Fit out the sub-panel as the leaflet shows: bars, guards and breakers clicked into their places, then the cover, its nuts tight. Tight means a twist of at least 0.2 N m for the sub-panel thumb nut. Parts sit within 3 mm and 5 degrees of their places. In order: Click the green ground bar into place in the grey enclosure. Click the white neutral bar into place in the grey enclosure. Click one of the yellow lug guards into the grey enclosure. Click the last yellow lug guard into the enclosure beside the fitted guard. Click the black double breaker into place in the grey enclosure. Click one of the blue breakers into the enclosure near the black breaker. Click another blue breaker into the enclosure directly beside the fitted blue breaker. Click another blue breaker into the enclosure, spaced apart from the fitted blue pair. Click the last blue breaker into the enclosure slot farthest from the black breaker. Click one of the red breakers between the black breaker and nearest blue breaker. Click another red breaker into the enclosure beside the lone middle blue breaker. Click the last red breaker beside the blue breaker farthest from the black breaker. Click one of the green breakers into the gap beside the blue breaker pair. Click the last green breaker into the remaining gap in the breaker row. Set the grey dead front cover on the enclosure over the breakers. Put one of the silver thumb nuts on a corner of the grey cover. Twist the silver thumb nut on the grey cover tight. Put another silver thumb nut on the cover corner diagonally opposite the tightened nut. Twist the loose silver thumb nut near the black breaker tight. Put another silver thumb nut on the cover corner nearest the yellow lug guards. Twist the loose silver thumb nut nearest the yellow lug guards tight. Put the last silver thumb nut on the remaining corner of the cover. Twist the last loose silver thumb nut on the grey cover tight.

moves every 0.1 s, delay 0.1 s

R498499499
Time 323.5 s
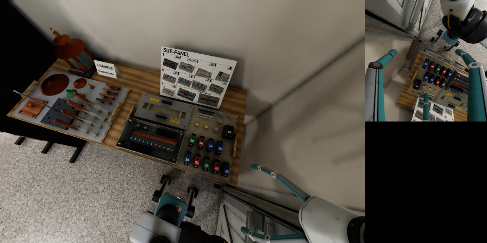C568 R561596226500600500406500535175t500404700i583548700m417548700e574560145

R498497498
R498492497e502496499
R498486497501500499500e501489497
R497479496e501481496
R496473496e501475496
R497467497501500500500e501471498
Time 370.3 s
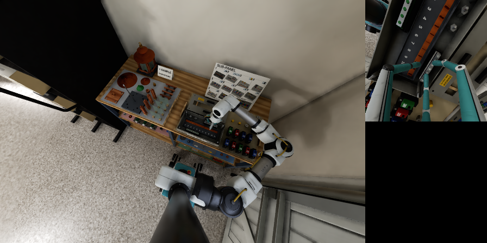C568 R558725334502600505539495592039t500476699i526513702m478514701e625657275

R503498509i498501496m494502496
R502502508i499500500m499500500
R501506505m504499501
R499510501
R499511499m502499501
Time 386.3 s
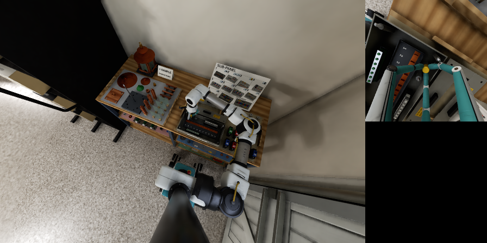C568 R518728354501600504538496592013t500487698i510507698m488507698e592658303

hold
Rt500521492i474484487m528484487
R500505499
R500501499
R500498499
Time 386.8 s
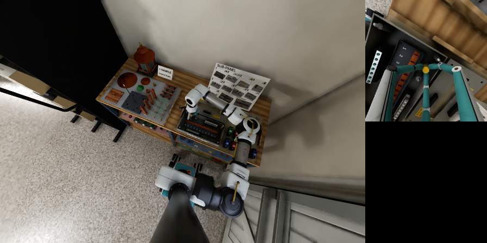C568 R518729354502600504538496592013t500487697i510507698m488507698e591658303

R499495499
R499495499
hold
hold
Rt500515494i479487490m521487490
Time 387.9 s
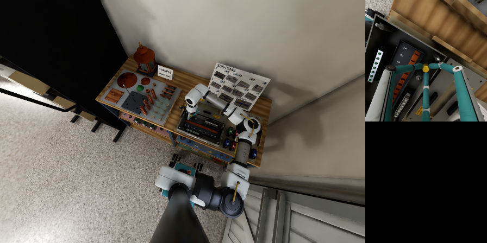C569 R518727353502600504538496592020t500484698i513509699m485509699e592657302

hold
Ri503502500m498501500
Rt500498501i504502500m498501500
Rt500498501
Rt500497501m498501500
Rt500498501i501500501m499501501
hold
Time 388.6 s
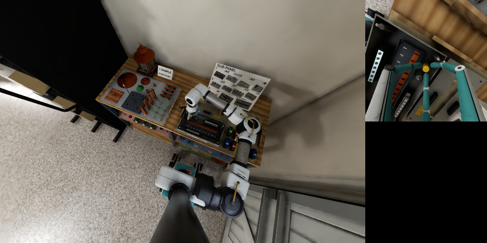C569 R518727353502600504538496592030t500479700i518511700m482511700e591657302

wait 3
R499489499t500497500i503501500m497501500
R500477499
R506462499
R515454497
R533458495
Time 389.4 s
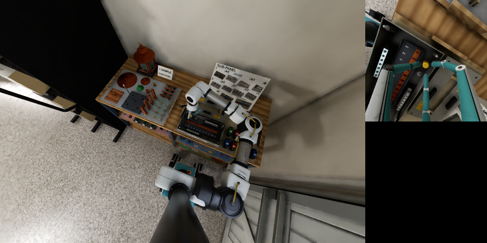C569 R520718353502600504538496592036t500476700i521512700m479512700e593652302

R549466492
R562478490499500500500
R568486489
R571493489
R571496489499500500500
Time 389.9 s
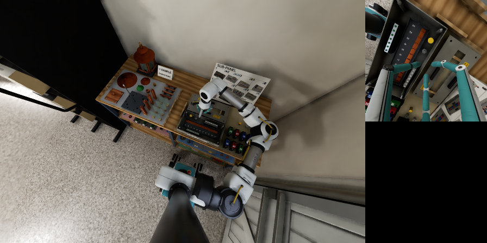C569 R543709350501600504538496592036t500476700i521512700m479512700e610648291

R572498489
R571499489499500500500
R571499489499500500500
R571499489498500500500
R572499489
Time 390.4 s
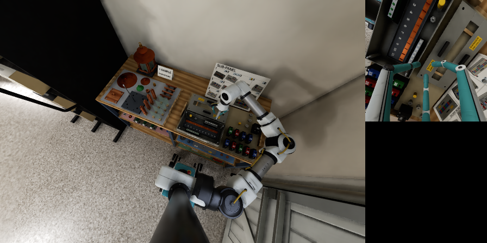C568 R572709346501600502538498592036t500476700i521512700m479512700e625649275

R572499489
R572499489499500500500
R571500489
R571502489
R569506489499500500500
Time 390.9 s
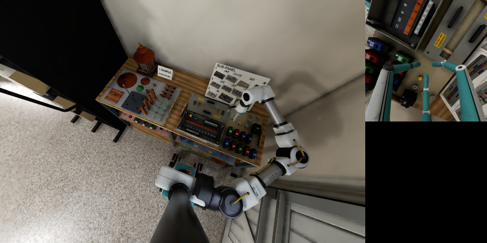C568 R601709342500600501538499592036t500476700i521512700m479512700e634649260

R562517490
R551529492
R534539495
R518542497
R506539498
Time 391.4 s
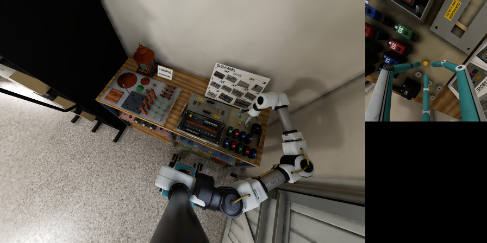C568 R620721340499600500538500592036t500476700i521512700m479512700e637654253

R500531499
R499519499
R498509499
hold
hold
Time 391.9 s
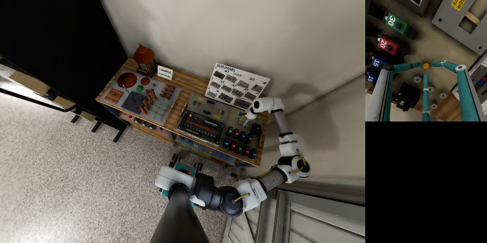C568 R620729340500600500538500592036t500476700i521512700m479512700e637657252

hold
R499502500
R499506500
R499510499e500502500
R499512499
R499511499
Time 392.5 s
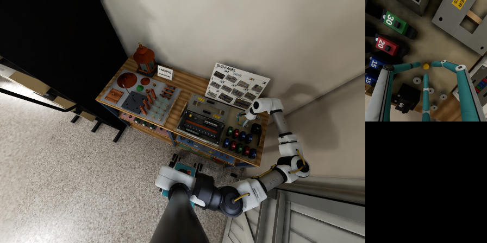C568 R620732340500600500538500592036t500476700i521512700m479512700e637657252

R499509499
R498506499
R498504500
hold
hold
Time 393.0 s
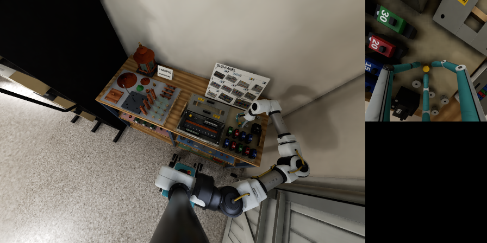C568 R620735340500600500538500592036t500476700i521512700m479512700e637658252

R499499499
hold
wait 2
Rt500503500i497498500m503498500
Rt500509500i492495500m508496500
Rt500501499i497499499m502499499
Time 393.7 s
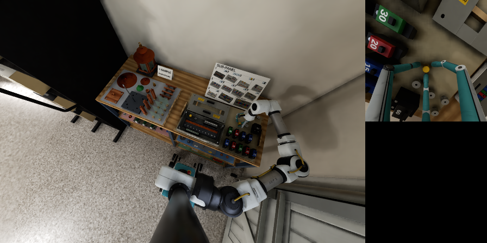C568 R620735340500600500538500592028t500480700i518510700m482510700e637658252

Rt500508498i489494497m510494497
Rt500503500i497499500m502499500
Rt500503501i497498501m503499501
Rt500502499i495497498m505497498
Rt500511495i483490492m516490493
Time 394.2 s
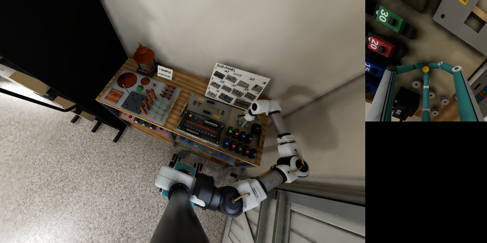C568 R620735340500600500538500592017t500484699i512507699m487508699e637658252

Rt500520491i473484486m526485487
Rt500522491i473485486m527485487
hold
Rt500519493m527484487
Ri474484487
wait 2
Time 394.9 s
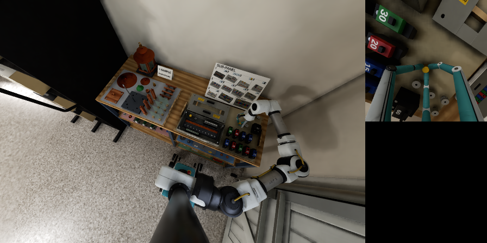C568 R620735340500600500538500592013t500486697i510506698m489508698e637658252

R499491500
R499481500
R498468500
R497457499
R490447500
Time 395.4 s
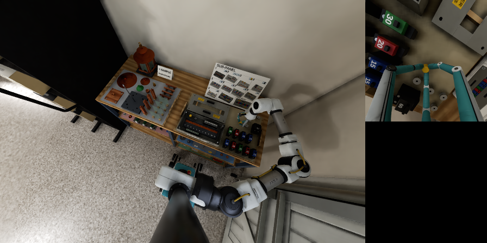C568 R620727340500600500538500592013t500486697i510506698m489508698e637655252

R481442501i473484486m526483487
R462450504
R445462505500500499500
R432477507
R427486507
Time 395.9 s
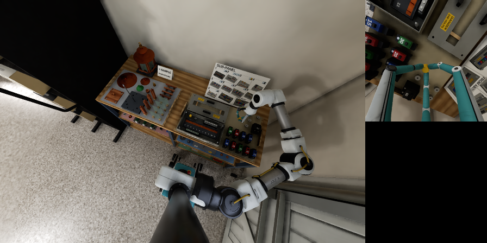C568 R605710342500600501538499592013t500486697i510506698m488507698e634649258

R424493507e483496532
R424496507500500499500
R423497507
R423498507
R423499507
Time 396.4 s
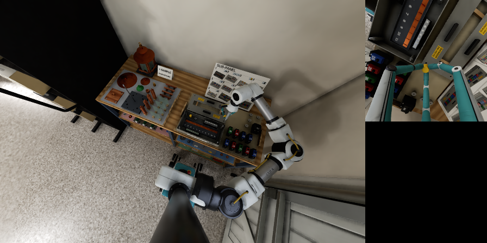C568 R576709345502600501538499592013t500486697i510506698m488507698e626648273

R423499507501500500500
R423500507
R423501507
R423504507
R426508506501500500500
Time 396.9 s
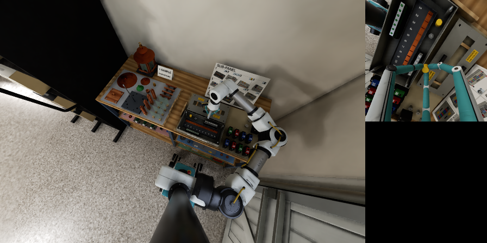C568 R546709348502600501538498592013t500486697i510506698m488507698e611648290

R438516505
R454523503
R472526502
R486525501
R494518500
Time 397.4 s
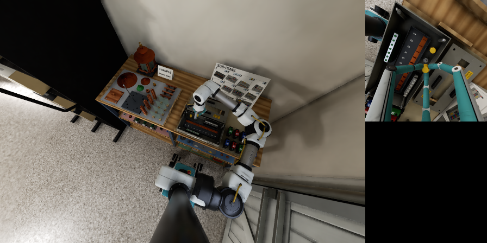C569 R529718349502600502538498592013t500486697i510506698m488507698e600652298

hold
R498503499
hold
hold
hold
R499503499500500499500
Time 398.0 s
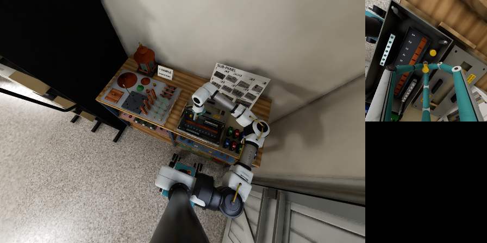C569 R529720349502600502538497592013t500486697i510506698m488507698e600654298

R499507499
R499509499
R499510500500500499500
R499509500
R499508500
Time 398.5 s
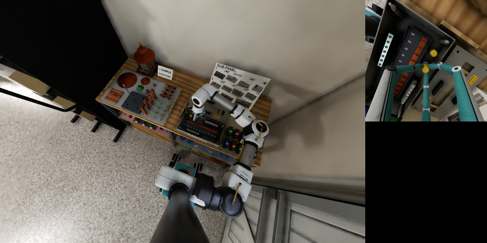C568 R529724349503600502538497592013t500486697i510506698m488507698e600655298

R499507499
R498506499
R498505499i472484485m525483488
R498505499
hold
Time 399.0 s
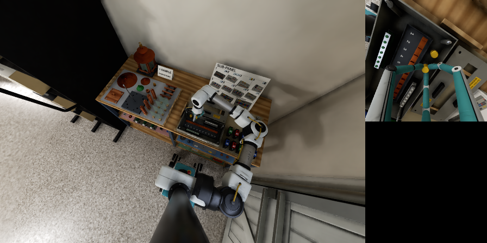C569 R529727349503600502538497592013t500486697i509506697m488507698e600657298

hold
Ri474484486m527484487
hold
hold
R499503500
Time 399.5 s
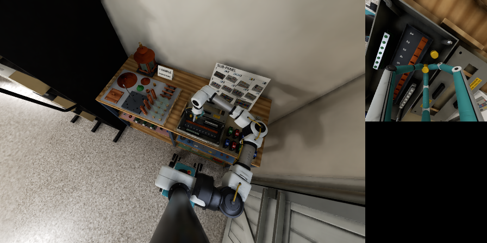C569 R529727349503600502538497592013t500486697i509506697m488507698e600657298

R499507500
R499509499
R499509499
R499510499
Ri475483487m527485488
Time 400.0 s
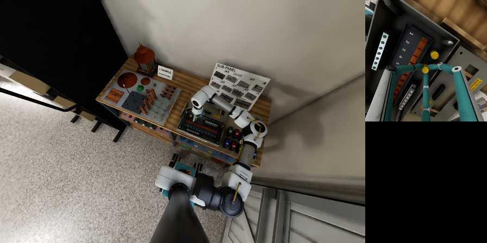C568 R529729350503600502538497592013t500486697i509507697m488507698e600658298

hold
Rt500519493i475484488m528484487
R500505499
R500501499
R500498499
R499495499
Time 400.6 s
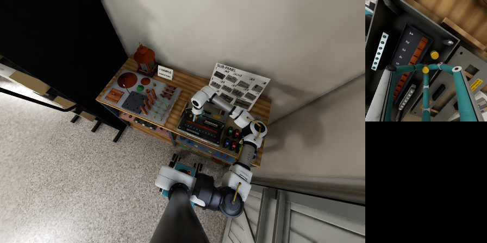C568 R529728349503600502538497592013t500487697i509507697m488507698e600658298

R499495499
hold
hold
R499496499t500515495i480488491m521488491
Rt500505498i493496497m507496497
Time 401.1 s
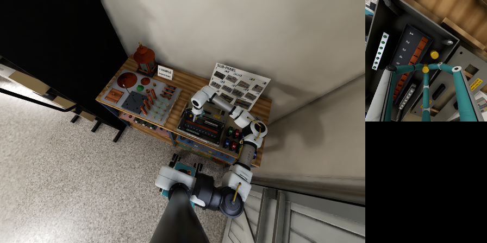C569 R529728349503600502538497592014t500486697i510507698m488507698e600657298

Rt500499500i501500500m499500500
Rt500499500i501501500m499501500
Rt500499500i501501500m499501500
Rt500499500i501501500m499501500
hold
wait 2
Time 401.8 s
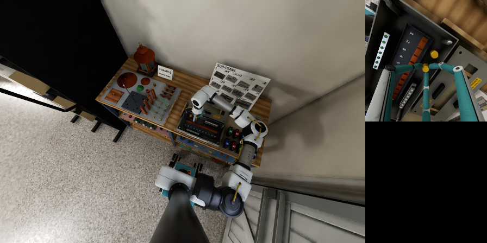C569 R529727349503600502538497592020t500483697i513509698m485509699e600657298

hold
R499489500i501500500m499501500
R500478499t500498501i504502500m497501500
R505463498500501500500t500497502i505502501
R514456496500505500500m498501501
R531458492499516500500t500498501m499501501
R547466489499529500500i501500500
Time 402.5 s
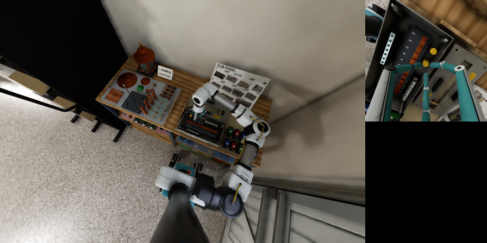C569 R532717348503600502541497591028t500480699i517511699m482510699e603651296

R560478486499541500500t500499500i501500500
R565486484500550500500
R568492484500555500500
R569495483500557500500
R569498483500558501500
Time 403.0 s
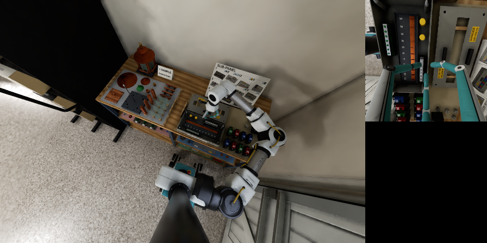C568 R556709343503600500586498552029t500479699i518511699m482511700e619649282

R569498483500558501500
R569499483500558500500
R569499483500558500500
R569499483500558500500e527499453
R569499483500558500500
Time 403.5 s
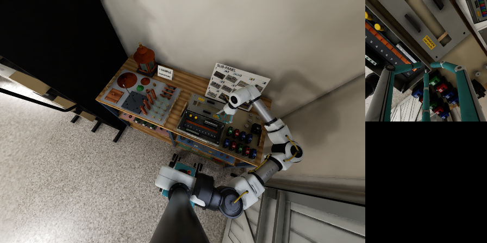C568 R583709337500600498597499474029t500479699i518511699m482511700e632650263

R569499483500558500500
R569499483500558500500
R569499482501558499500
R569499482501558499500
R569499482501558499500
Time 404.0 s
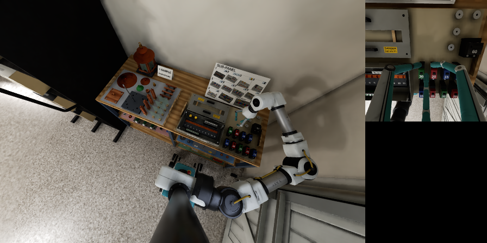C568 R611709331499600499548500412029t500479699i518511699m482511700e639650246

R569500483500557499500
R568503483500554499500
R565506484500548499500
R556512486500536499500e504500481
R544517488500524499500
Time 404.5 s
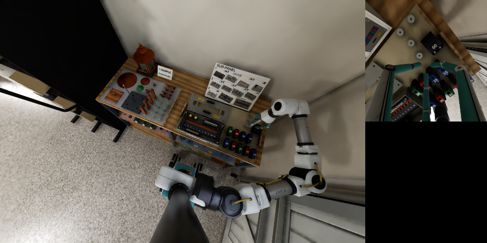C568 R638710325499600500476500403029t500479699i518511699m482511700e642650236

R528520492
R514520496
R505514498
hold
hold
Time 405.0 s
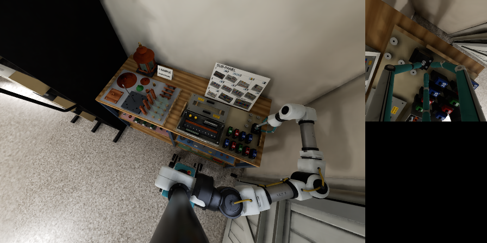C568 R648717322499600500462500408029t500479699i518511699m482511700e642651233

R498500499
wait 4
R498498500
hold
hold
Rt500480501i499499500m501499500
